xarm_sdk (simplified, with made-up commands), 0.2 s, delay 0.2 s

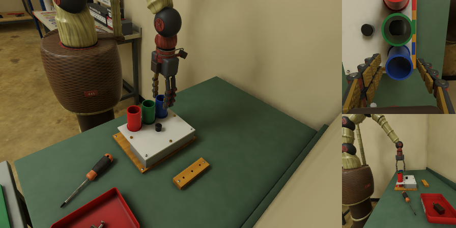R 480 252 147, -1 -1 -100, -96 -29 1, 68. Base. Camera 1033 9 581, -68 36 -64, 40 91 9
arm.set_servo_cartesian([479.6, 252.2, 146.7, 179.4, -0.2, -73.0])
arm.set_gripper_position(436)
base.move(0.0, 0.0, 0.0)

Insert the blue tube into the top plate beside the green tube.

arm.set_servo_cartesian([467.0, 244.6, 216.2, 179.4, -0.1, -73.0])
base.move(-0.1, -0.1, 0.0)
